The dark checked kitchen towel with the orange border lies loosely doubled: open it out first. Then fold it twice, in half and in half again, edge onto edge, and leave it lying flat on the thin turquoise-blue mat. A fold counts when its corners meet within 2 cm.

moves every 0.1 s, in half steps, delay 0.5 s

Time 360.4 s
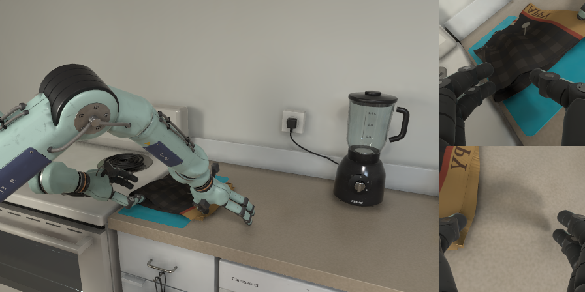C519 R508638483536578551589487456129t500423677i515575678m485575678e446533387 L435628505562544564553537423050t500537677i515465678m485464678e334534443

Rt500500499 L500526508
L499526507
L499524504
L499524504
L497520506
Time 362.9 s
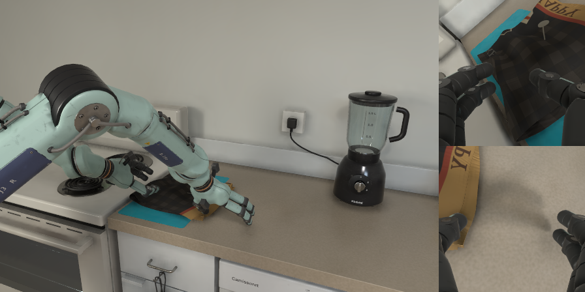C519 R508638483536578551589487456129t500423677i515575678m485575678e446533387 L444629522556551565553537424050t500537677i515465678m485464678e343543440

L508526512500498503500e510516498
L503532506
L502532504500500500500
L499530504
L500526503
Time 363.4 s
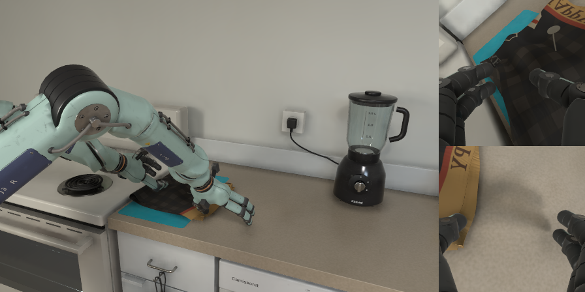C519 R508638483536578551589487456129t500423676i515575678m485575678e446533387 L449629529553553566555538426050t500537677i515465678m485464678e348551441

L503506506
L506486505
Rt500500501 L508470510
L511464515
L523472531
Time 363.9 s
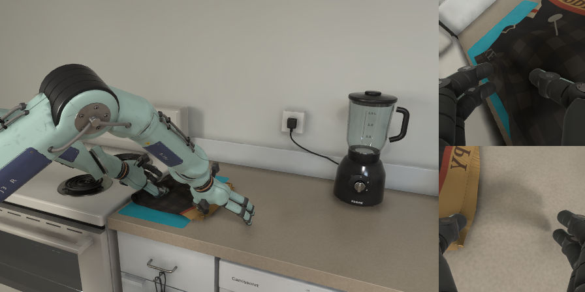C519 R508638483536578550589487456129t500423676i515575678m485575678e446533387 L449636529552553566555539426050t500537677i515465678m485464678e351555439

L532482548
L534496555
L531504552
L522518536
L509528519
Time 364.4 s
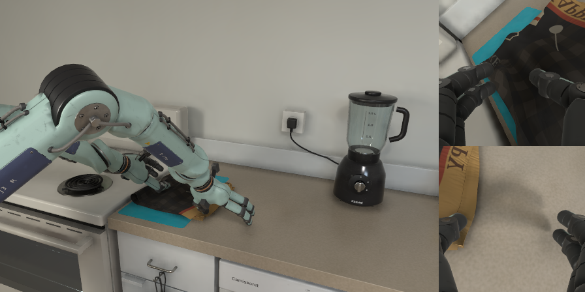C519 R508638483536578551589487456129t500423677i515575678m485575678e446533387 L452628532552553567555539426050t500537677i515465678m485464678e347555445

L505532507
L502534504
Rt500500499 L500532506
L502524504
L501506501
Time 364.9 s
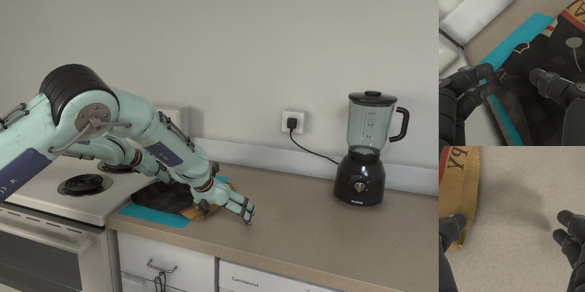C519 R508638483536578551589488456129t500423677i515575678m485575678e446533387 L457630542552554566555539426050t500537677i515465678m485464678e347571454

L500486500
L500468497
L498460493
L489464476
L477470457e495404452
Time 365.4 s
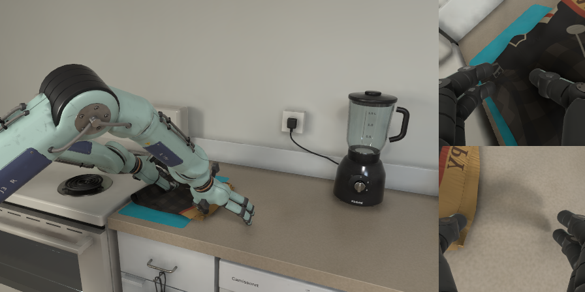C519 R508638483536578551589488456129t500423676i515575678m485575678e446533387 L457636542552554566555539426050t500537677i515465678m485464678e347573454

L466480445e501398431
Rt500500501 L462488441
L462496444500500500500
L467502456
L473506467500500500500e498460452
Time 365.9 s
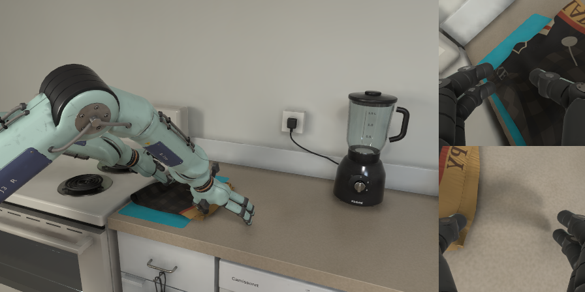C519 R508638483536578550589487456129t500423676i515575678m485575678e446533387 L454626536553553566555539426050t500537677i515465678m485464678e346559450

R503506503 L476508473e481462488
L477508471499502499500
L474510469500502497500
L468516460503504494500
L462518452504506493500
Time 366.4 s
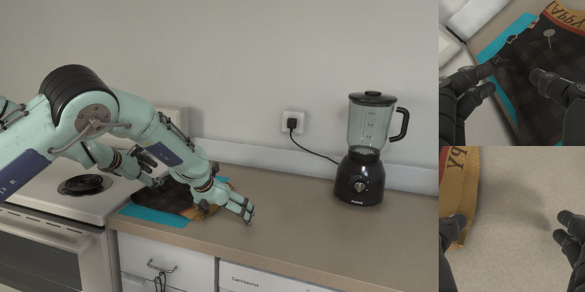C519 R508638483536578551589488456129t500423677i515575678m485575678e446533387 L445624523553552566554539426050t500537677i515465678m485464678e347543432

L456520447505506491500
L455522446505508491500
L459522450505508491500
L467518459504506493500
L480514477501502496500
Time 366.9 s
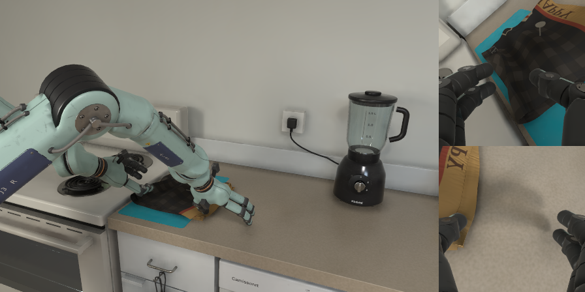C519 R508638483536578551589488456129t500423677i515575678m485575678e446533387 L436626513557549566554538425050t500537677i515465678m485464678e338534438

Rt500501500 L494508495
hold
Rt500501499 L502504504500500500500
L500504503
hold
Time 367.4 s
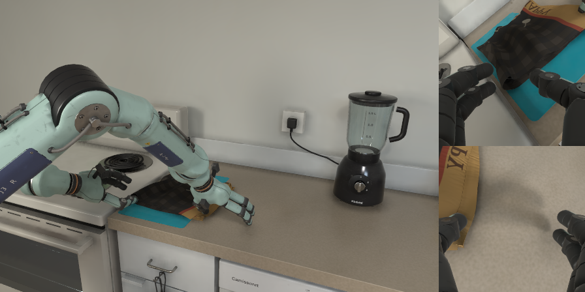C519 R508638483536578551589488456129t500423677i515575678m485575678e446533387 L427630501563542565552538424050t500537677i515465678m485464678e331531443

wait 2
R500494503
R496484502t500501501
R485474505t500500501
R471474506
R451484507
R437496507
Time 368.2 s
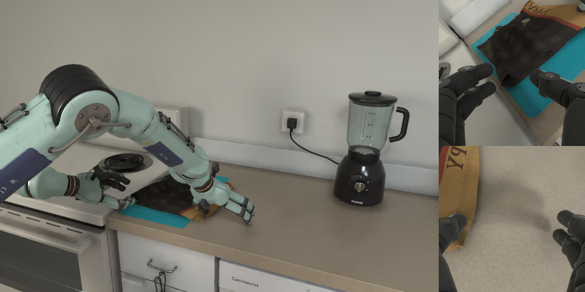C519 R508638483536578550589487456129t500423676i515575678m485575678e445533387 L427630501564542565553538424050t500537677i515465678m485464678e331531443

R432506509e449462521
R441510509
R462518506
R485522505
R499522501
